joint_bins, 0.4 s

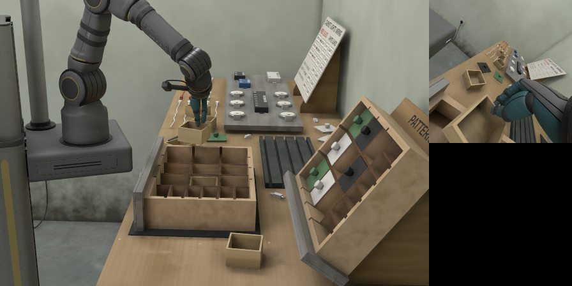R joints 47 13 0 112 39 75 -126, 350 -161 146, 2 5 -100, 48 88 5, 0, tips 14 34 104, 18 44 105, 3 42 105. Torso joints 529. Base. Camera -85 -1601 593, 30 90 -32, 95 -31 1

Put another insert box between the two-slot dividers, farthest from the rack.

147 139 115 115 105 156 90 0 128 128 128 128 128 128 128 128 128 128 128 128 128
